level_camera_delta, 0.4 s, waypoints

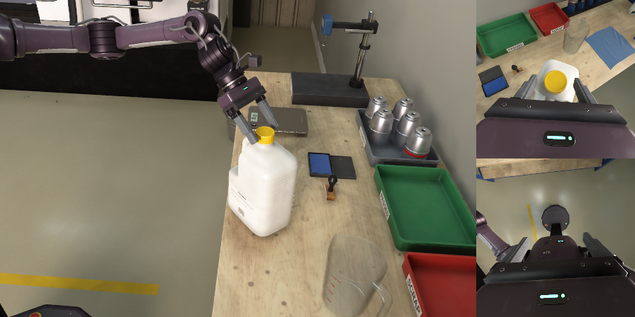R -369 134 593, 0 100 0, -7 0 -100, 110. L 75 523 786, 55 71 -44, -63 1 -78, 74. Camera 795, 2 61 79, 100 -3 0

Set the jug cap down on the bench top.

R500500499500500500500 L504505499499557501500
